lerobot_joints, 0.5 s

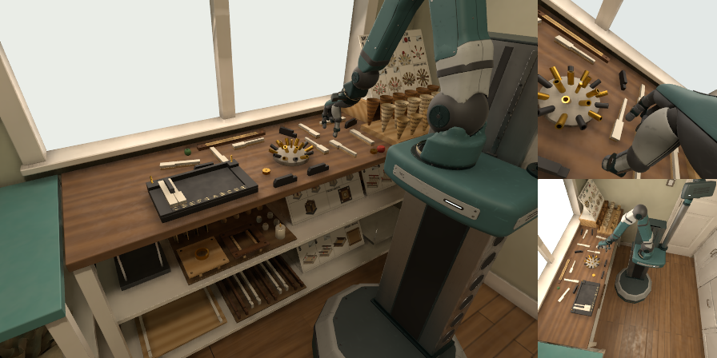R joints 95 15 141 -13 8, 45 -417 132, 8 0 -100, -19 -98 -1, 41, tips 16 8 125, 15 85 125, 6 44 74. Torso joints 648. Base. Camera 742 363 574, -42 -73 -54, -87 50 0
{"j1.pos": 94.8, "j2.pos": 15.2, "j3.pos": 140.9, "j4.pos": -12.7, "j5.pos": 7.8, "grip.pos": 43, "thumb_x.pos": 15.6, "thumb_y.pos": 8.0, "thumb_z.pos": 124.8, "index_x.pos": 14.9, "index_y.pos": 84.6, "index_z.pos": 125.2, "middle_x.pos": 6.2, "middle_y.pos": 43.6, "middle_z.pos": 74.0, "t1.pos": 647.6, "forward.pos": 0.0, "left.pos": 0.0, "turn_left.pos": 0.0}

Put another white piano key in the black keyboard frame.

{"j1.pos": 96.2, "j2.pos": 21.1, "j3.pos": 132.9, "j4.pos": -11.0, "j5.pos": 0.9, "grip.pos": 47, "thumb_x.pos": 14.6, "thumb_y.pos": 5.0, "thumb_z.pos": 123.8, "index_x.pos": 14.9, "index_y.pos": 88.6, "index_z.pos": 125.2, "middle_x.pos": 6.2, "middle_y.pos": 43.5, "middle_z.pos": 73.4, "t1.pos": 647.6, "forward.pos": 0.3, "left.pos": 0.0, "turn_left.pos": 0.0}
